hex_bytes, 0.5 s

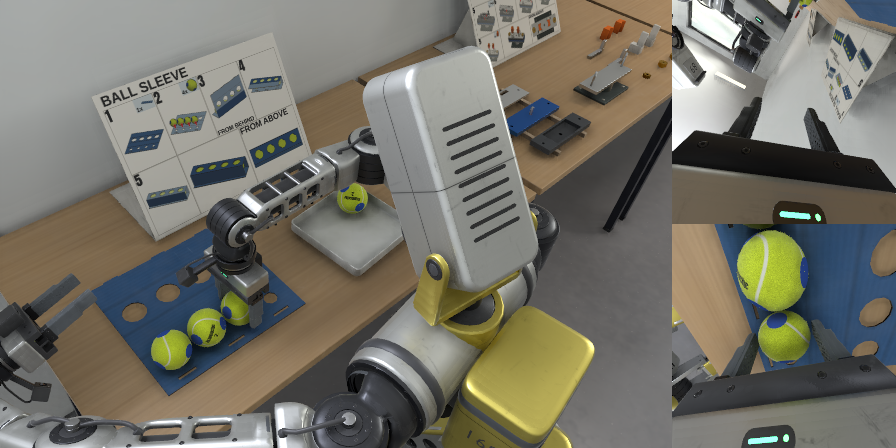R -120 864 655, 0 100 0, -73 0 68, 74. L -345 729 570, 66 -23 72, -64 34 69, 60. Base. Camera 899, 4 70 71, 100 -6 0

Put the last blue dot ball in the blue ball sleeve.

7B98025E7800800800532800800800800800800745800800800
